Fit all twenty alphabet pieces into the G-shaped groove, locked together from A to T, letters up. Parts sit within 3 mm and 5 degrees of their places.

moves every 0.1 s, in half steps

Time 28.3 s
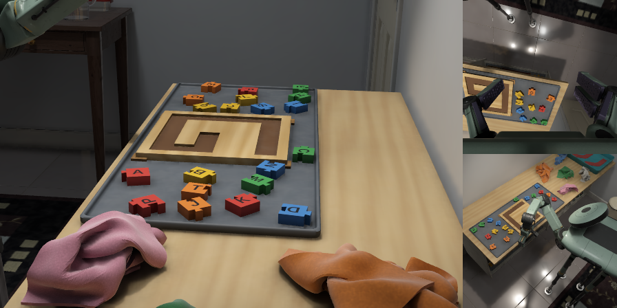C520 R419547707500600500491500600120e442528630

hold
B505499494
B517495481
B533489463
B545485449
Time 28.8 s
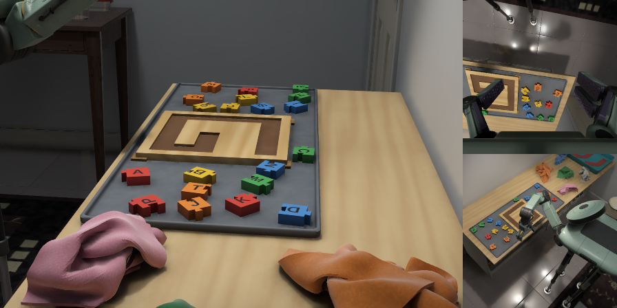C520 R431547697500600500498500600120e447528622

B550483443
B546485448
B535489460
B520494477
hold
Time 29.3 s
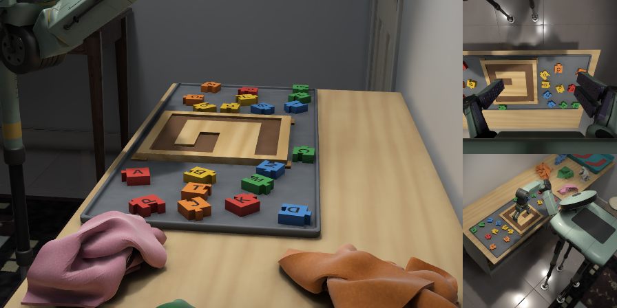C520 R457547674499600501512499599120e463528595

hold
hold
hold
hold
hold
R502500499500502500460
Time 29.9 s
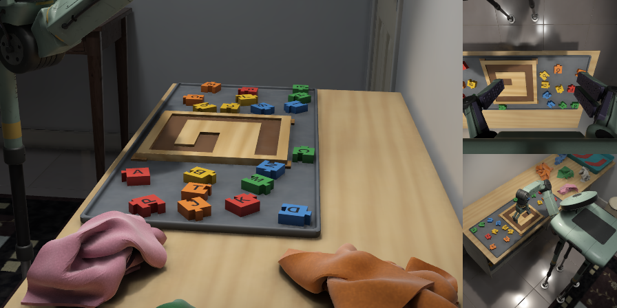C520 R456547675500600500512500599120e463528596

R507502493500506500460
R516504481500514500460
R527508464500526500460
R541514444500540500460
R552522424500554500460
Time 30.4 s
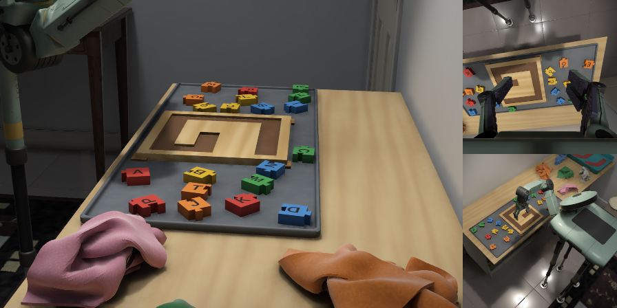C520 R462549668500600500530500595093e460530588

R554526408500564500461
R553530395500572500500
R544534389500574500500
R538540385498574501500e422520414
R528546385497574499500
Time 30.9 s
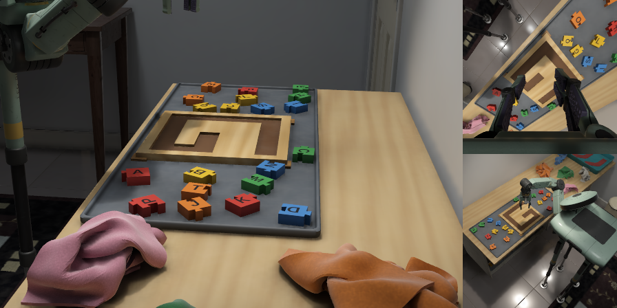C520 R474557641499600501580500560054e445536565

R522550386499574498500
R510556386499576498500
R501558387498576501500
R492560390498574501500e397524450
R485562392500574500500e377502463
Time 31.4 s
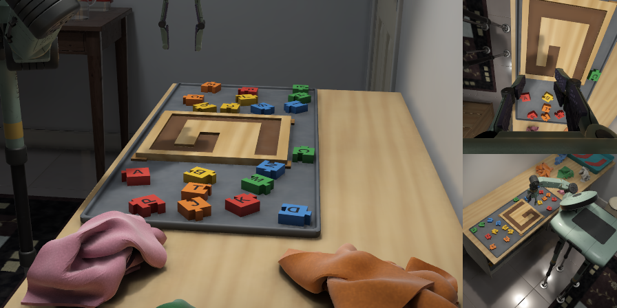C520 R476572611500600501600500495054e420543549

R481564397499572498500e377496475
R476568395497574499500e387508480
R470574401500574500500e399524484
R465572409500574500500
R458574413500574500500
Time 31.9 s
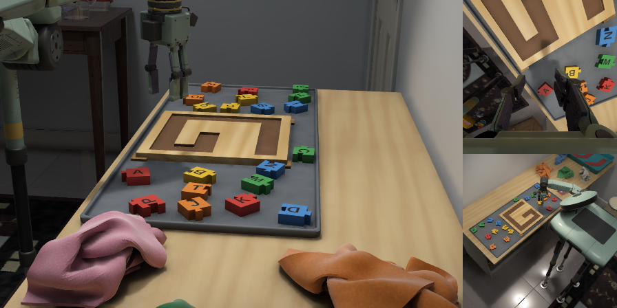C520 R469590585500600501575500434054e391547543

R454576413498572501500
R454572420497568499500
R457564433497560499500
R463552450500548500500
R472540466500534500500
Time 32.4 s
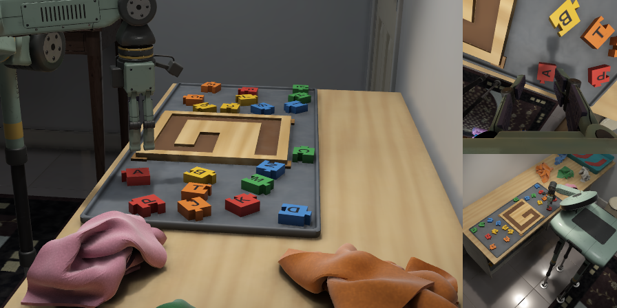C520 R458608567500600500527500404054e370553545

R485522483500520500500
R493510493498508501500
hold
hold
R500500500500500500500
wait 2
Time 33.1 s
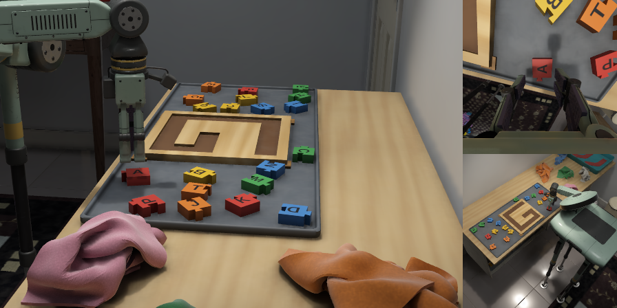C520 R456611564500600500518500402054e367554545

R503504501
R504510500
R509516499
R511520498499498498500
R511524498
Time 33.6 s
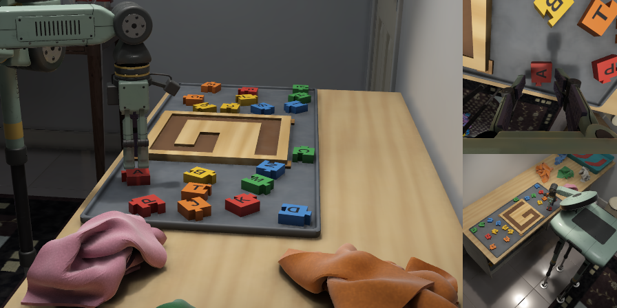C520 R457615564500600500518500402054e369555545

R508526498
R506526499
R503522501
R501516502
R500510500500500500479
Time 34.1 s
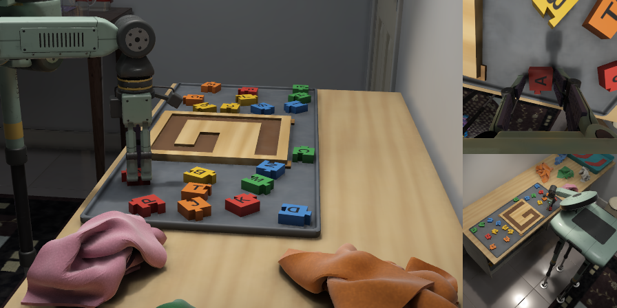C520 R458621564501600500519500402054e370558544

R500508500
hold
hold
hold
hold
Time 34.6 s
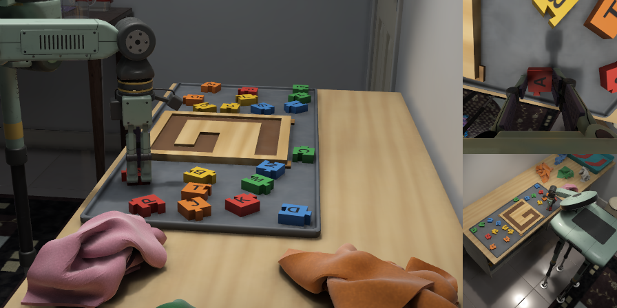C520 R458621564500600500519500402043e370559544

hold
hold
R500498500
R498488501
R500474500
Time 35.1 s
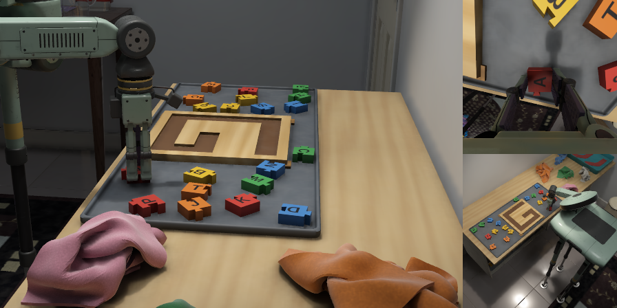C520 R458620564500600500519500402042e370558544

R503456501
R508446502
R513452506
R517466508
R513482506
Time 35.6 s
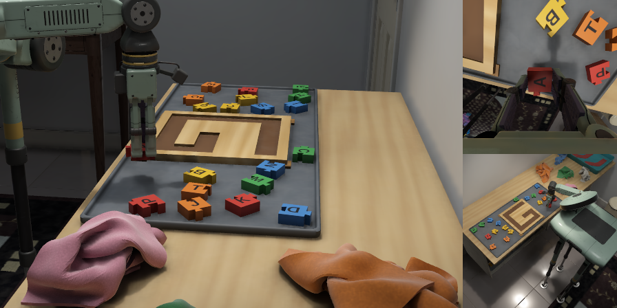C520 R461609565500600500519500402042e373553544

hold
hold
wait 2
R505500504500504500500
R514498508500514500500
R536498520500534500500
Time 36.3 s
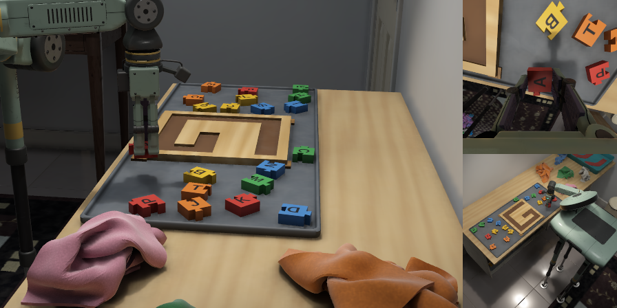C520 R463608566500600500514500401042e375551544

R559498532500554500500
R588498545500576500500e602478494
R607498552500592500500e624490497
R613498558499600498500e632502501
R608498558499600498500e625502513
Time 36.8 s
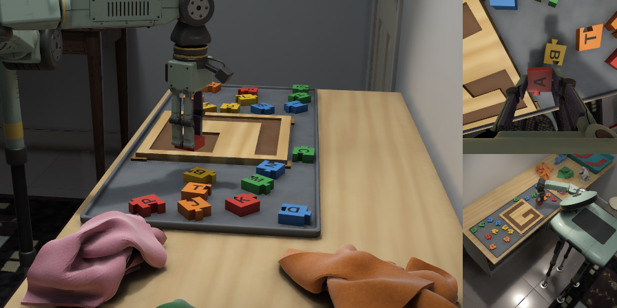C520 R485608577499600500448499415042e402547544

R608502561499600498500e621494525
R610510562499600498500e621510529
R609518560498598497500e615514535
R601524553501592497500e601512539
R577524542501572497500e576504536
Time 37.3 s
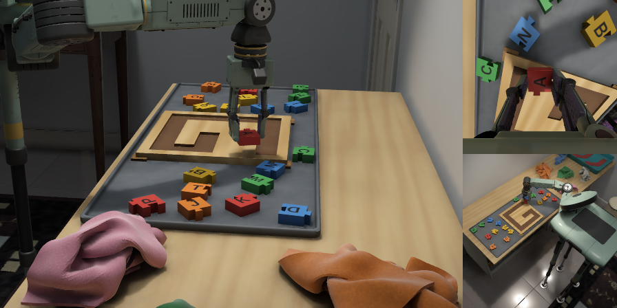C520 R513611592499600500401499485042e433548552

R555524529501552497500
R531520516499530498500
R511514507
hold
R499502498
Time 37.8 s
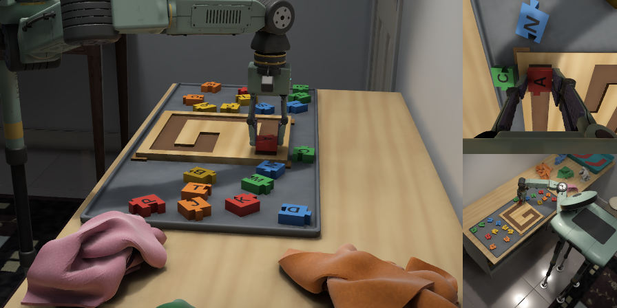C520 R521615597499600500401499510042e441549556

hold
hold
R499500498
hold
R499504498
R497510499
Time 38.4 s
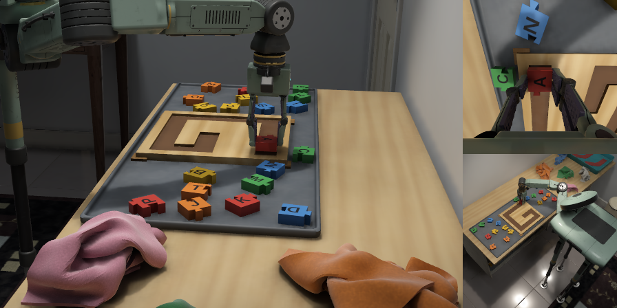C520 R521616596499600500401499510042e440550556

R497512499
R497512499
R500512500
R501512502
R501508502
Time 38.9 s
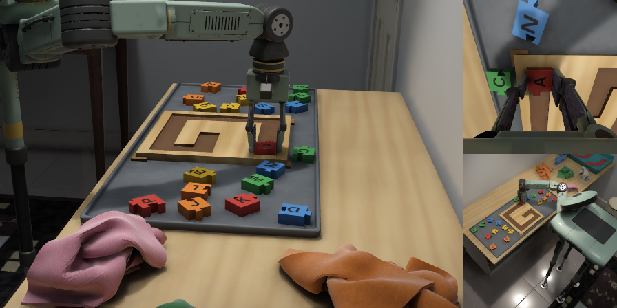C520 R521619596499600500401500510042e440551555

R500502500500502500500
hold
hold
R500502500500500500515
R500502500500500500512
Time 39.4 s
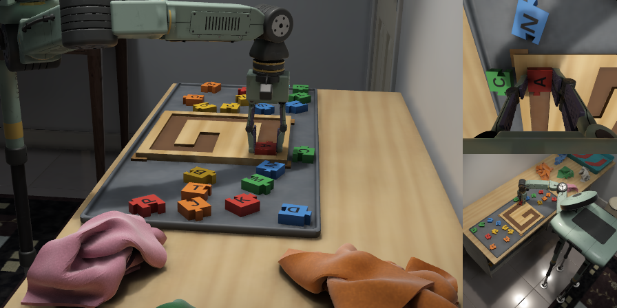C520 R521619596500600500401500511043e440551555

hold
hold
hold
R500494500
R499488498
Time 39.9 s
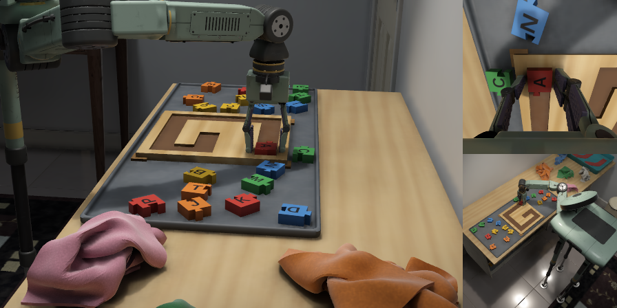C520 R521619596500600500401500511054e440551555

R494478494500494500500
R486472485500486500500
R469468468500468500500
R446470446500448500500
R423478423500426500500
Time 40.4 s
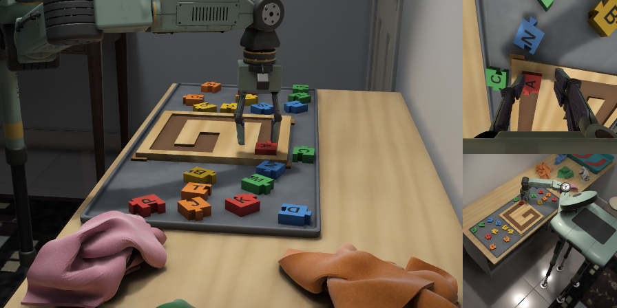C520 R514612590500600499401500489054e432549551

R410490410500414500500
R406506403501408502500
R410516407501412502500e394542464
R429524426501430502500
R451522450498452501500
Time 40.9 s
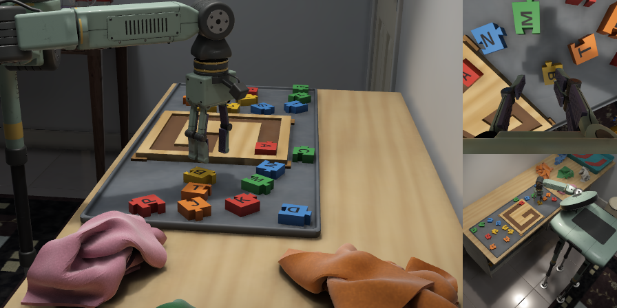C520 R492613567501600500434501425054e405556541

R474516473498472501500
R489510490
R499506498501498502500
hold
hold
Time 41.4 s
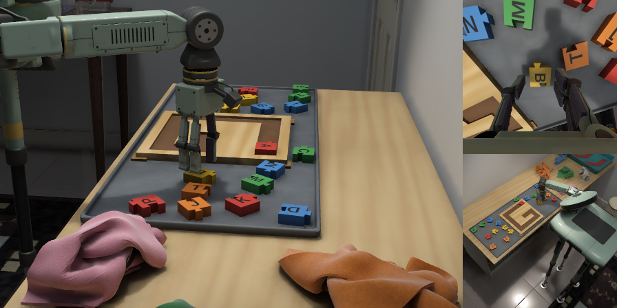C520 R488616564500600500444500417054e401558540

hold
R498508501
R498516501500498500500
R500522500
R502520499
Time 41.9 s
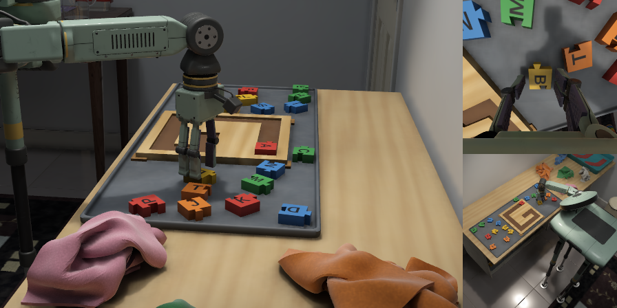C520 R488619564500600500445500417054e401560540

R500514500
R500508500500500500479
R500506500
R500504500
hold
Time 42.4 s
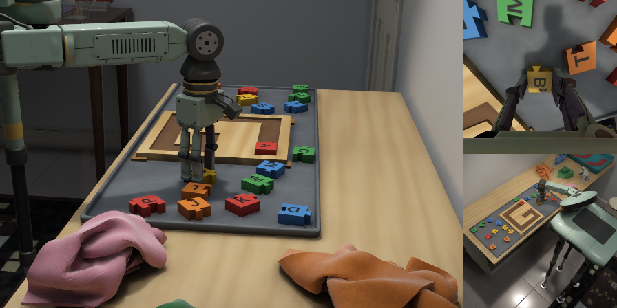C520 R488621564500600500445500417043e401561540

hold
hold
hold
hold
R500498500
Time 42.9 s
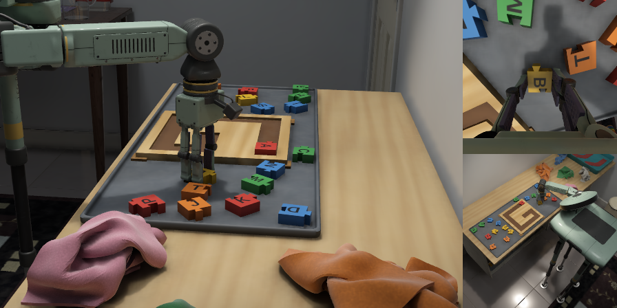C520 R488621564500600500445500417042e401561540

R500488500
R500472500
R501454502
R503446505
R507450512
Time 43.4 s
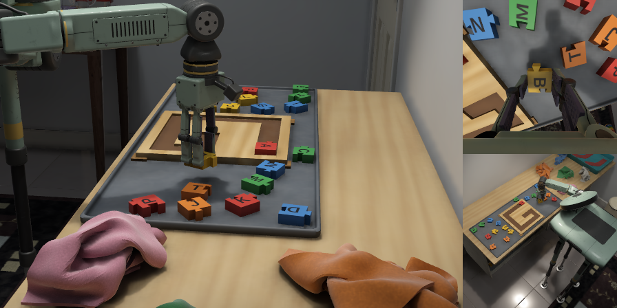C520 R488612565500600500445500417042e401557541

R510466513
R510482508
R504494502
hold
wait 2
R502500503500496500500
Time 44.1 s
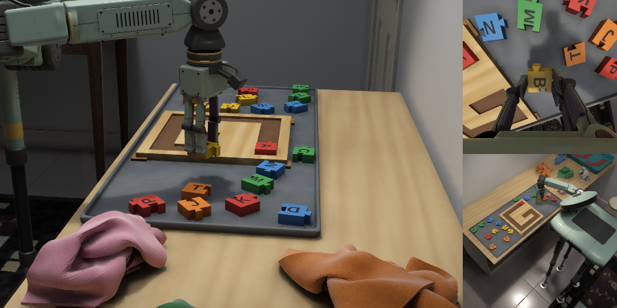C520 R490608566500600500445500417042e403554542

R506500510500488500500
R516500523498470501500
R527500537498450501500
R540500550500430500500
R548500560502416499500
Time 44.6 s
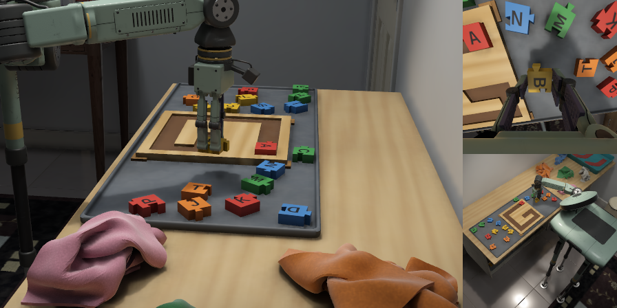C520 R495608574500600500477500403042e411555542

R550500563501410497500
R550500566499410498500
R551500568500408500500
R550502566500408500500
R550504566502408499500
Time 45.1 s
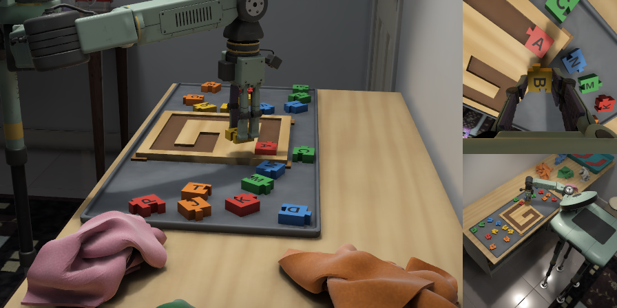C520 R509608591500600500556500417042e430559548

R548506567502408499500
R549508564499410498500
R546512561499416498500
R534516547502436499500
R523518533502456499500
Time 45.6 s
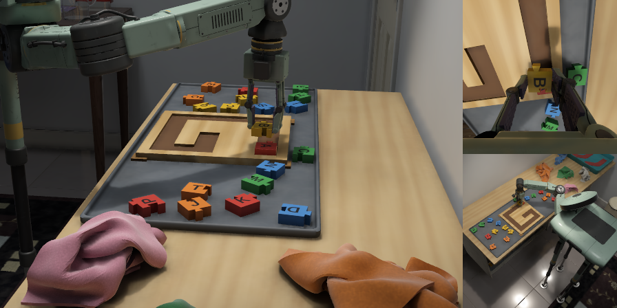C520 R520611606500600500597500478042e446562556

R513514518499474498500
R505508509499490498500
R501502502500498500500
hold
hold
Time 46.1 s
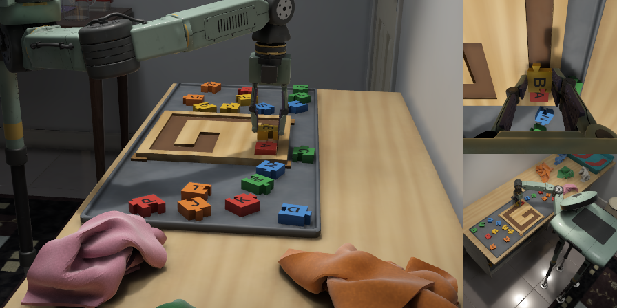C520 R522613609500600500599500489042e449564557

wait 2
R497500499
R496500498
R496502498
R500504500
R500508500
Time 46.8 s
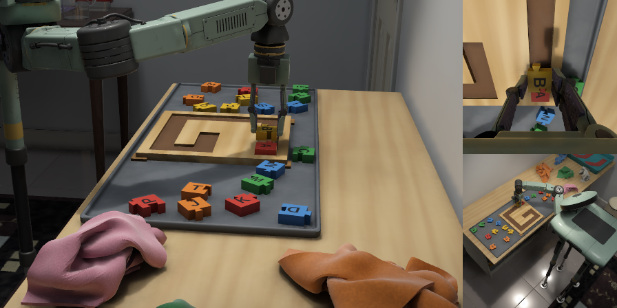C520 R521613608500600500599500489042e448564557

R502510499
R502508499
hold
hold
hold
R500506500
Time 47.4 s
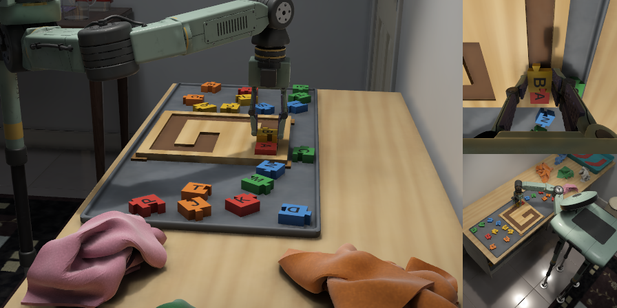C520 R522615608500600500599500489042e448565557

R500512500
R499514498
R499512498e502514499
R500512500
R501512502
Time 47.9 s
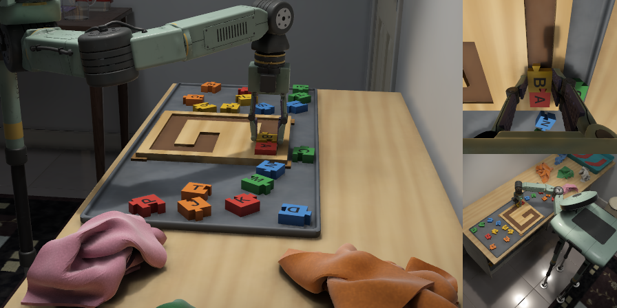C520 R522618608500600500599500489042e448567557

R500508500
hold
hold
R500500500500500500515
R500500500500500500512
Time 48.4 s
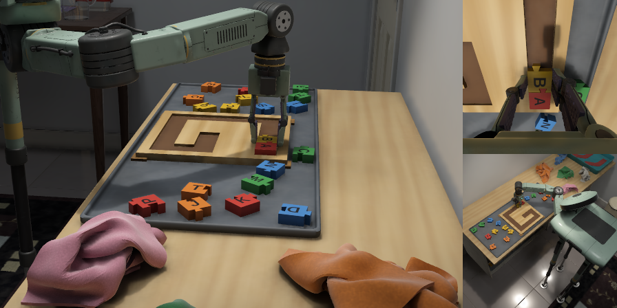C520 R522619608500600500599500489043e448568557

hold
hold
hold
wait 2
R498496501
R500492500500502500500
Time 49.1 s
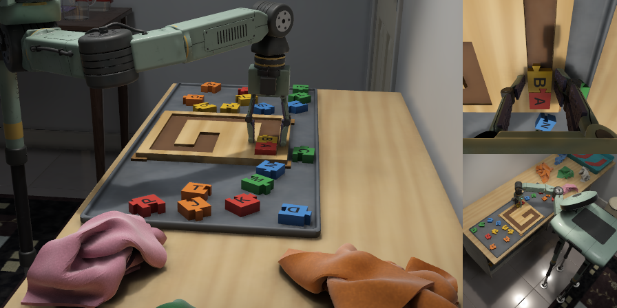C520 R521619608500600500599500489054e448567557

R503488498500506500500
R509488495500520500509
R516486492500538500500
R522488486500558500500
R529490482500574500500
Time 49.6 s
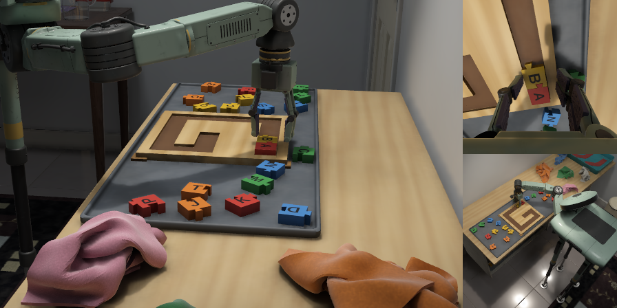C520 R525615607500600500593500464064e449565558

R532494480500582500500
R535496481500586500500
R535500481499586498500
R537502480499588498500
R535504481499588498500
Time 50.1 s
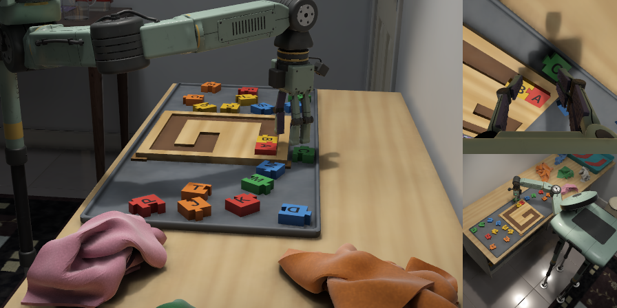C520 R534615601500600500541500409063e453562561

R532504480499582498500
R527504483499570498500
R520504487500554500500
R514504492500534500500
R505502497499514498500
